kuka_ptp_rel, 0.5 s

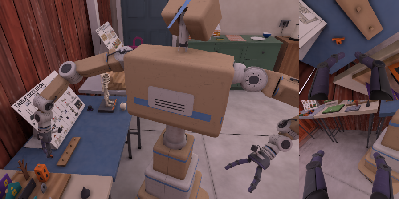R joints -19 83 -51 118 -59 16 73, -114 -324 152, -65 56 -51, 74 62 -26, 126, tips 0 -74 146, 0 74 147. L joints 122 112 96 58 42 5 164, -307 632 66, -20 8 -98, -37 -93 0, 24, tips 0 23 146, 0 -18 146. Torso joints 536. Base. Camera -763 -207 881, 77 36 -53, 42 -91 -1

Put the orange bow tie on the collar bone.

L: PTP_REL {A1 3.05, A2 0.68, A3 1.03, A4 -4.80, A5 -3.57, A6 3.92, A7 1.85}
L: GRIP(27.5)
L: SET_thumb({thumb_x 0.0, thumb_y -0.2, thumb_z 1.3})
L: SET_index({index_x 0.0, index_y -2.9, index_z 0.4})
